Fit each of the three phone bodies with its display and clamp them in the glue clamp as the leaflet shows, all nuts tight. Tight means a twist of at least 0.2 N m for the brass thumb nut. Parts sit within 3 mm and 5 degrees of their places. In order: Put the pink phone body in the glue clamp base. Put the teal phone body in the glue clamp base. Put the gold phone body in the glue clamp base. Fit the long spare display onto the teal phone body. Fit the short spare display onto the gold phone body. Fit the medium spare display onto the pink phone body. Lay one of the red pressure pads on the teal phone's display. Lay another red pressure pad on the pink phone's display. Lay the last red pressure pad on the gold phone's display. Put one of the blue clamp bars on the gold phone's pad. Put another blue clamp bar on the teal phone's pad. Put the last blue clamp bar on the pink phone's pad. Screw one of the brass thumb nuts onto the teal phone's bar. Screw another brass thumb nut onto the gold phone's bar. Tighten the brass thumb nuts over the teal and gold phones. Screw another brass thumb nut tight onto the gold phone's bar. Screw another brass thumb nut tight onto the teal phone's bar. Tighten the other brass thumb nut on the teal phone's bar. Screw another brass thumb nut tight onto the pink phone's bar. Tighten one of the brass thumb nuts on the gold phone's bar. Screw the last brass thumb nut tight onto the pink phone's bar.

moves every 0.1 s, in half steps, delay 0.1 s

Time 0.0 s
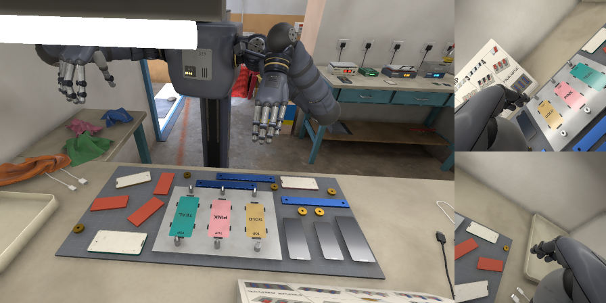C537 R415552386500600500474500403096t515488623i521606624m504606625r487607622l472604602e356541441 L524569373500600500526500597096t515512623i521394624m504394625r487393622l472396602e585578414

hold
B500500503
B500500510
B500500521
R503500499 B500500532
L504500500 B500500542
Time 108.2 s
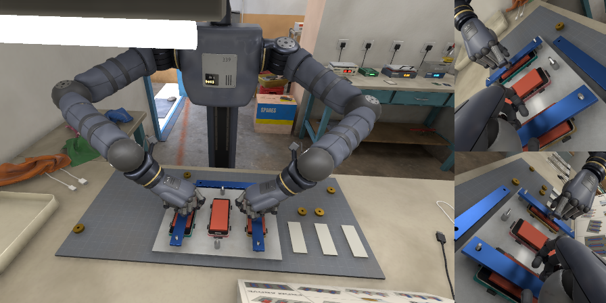C537 R473620344500600500600500495020t517522606i517572608m506544573r490541563l478540556e391561394 L523620341500600500600500495021t517478606i517428608m506456573r490461563l479461557e601567393

R499498502r500500502l500500502 Lr500500502l500500502
hold
Rr500499501l501499502 L500500500r500499501
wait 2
R485492498500502500500e491488504 L497486505500496500500t499508502i499492502
R464486496500504500500 L494470513500486500500t498513510i498484514
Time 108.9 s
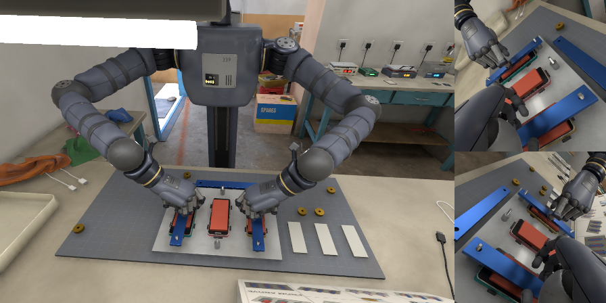C537 R473620344500600500600500495020t517522606i517571607m506544574r490540566l479539559e390561394 L523620341500600500600500495021t517478606i517428608m506456574r490460566l479461559e601567393

R438482494500506500500 L485458531500466500500t499515515i499485515e533472519
R420484492500508500500 L474454548500446500500
R412488489500510500500 L469462561500438500500t500504505
R415492489500510500500 L469474563500436500500e525490521
R416496487500508500500 L470484562500432500500t500501501e511506512
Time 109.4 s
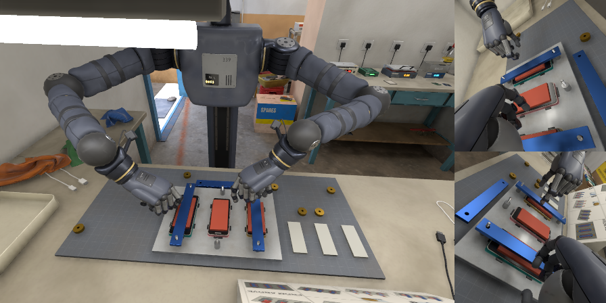C537 R456616341500600500599500488020t517522606i517571607m506544574r490540566l479539559e382558401 L518610350500600500595500530046t515494622i515411623m506456574r490460566l479461559e608561398

R414498486500508500500 L469490561500430500500e492518497
R410500488502508501500 L468496562502428501500t500501500
R404500487499510502500 L467502567500426500500t499500500
R400502486499510502500e477492528 L467512567500422500500
R396504484500510500500e483490520 L466528568500420500500
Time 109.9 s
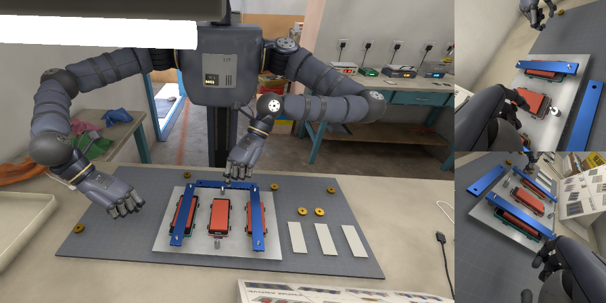C537 R433615338500600500598500480020t517522606i517571607m506544574r490540566l479539559e374557409 L510608367500600500559500581047t515495623i515411624m506456574r490460566l479461559e605566396

R399504483500510500500 L469544561500428500500t501500500
R408508484500510500500 L476556549501446498500
R423512487502508501500 L487558532501466498500
R445516489502506501500 L495550516499482497500
R469514492 L501534506
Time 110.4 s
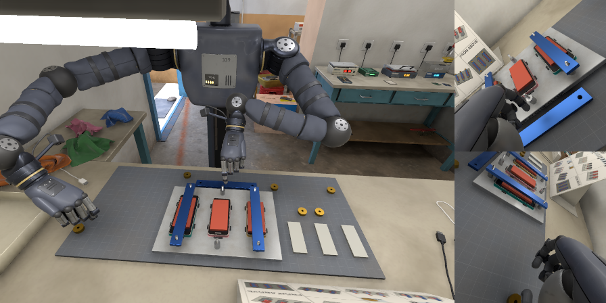C537 R408617333500600500596499472020t517522606i517571607m506544574r490540566l479539559e371557413 L502619381499600500508500600046t515495623i515411624m506456574r490460566l479461559e584584390

R488508497499502502500 L501518503
hold
L500500500
hold
Ri500501501
